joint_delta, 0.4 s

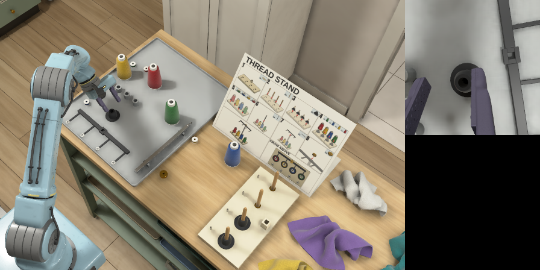R joints -30 50 11 85 -65 92 -58, 530 240 78, 0 -62 -79, -100 0 0, 46. Torso joints 530. Base. Camera -21 -639 1464, 42 34 -84, 66 -75 2

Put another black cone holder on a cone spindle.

R496515501494501491512500 B500500500
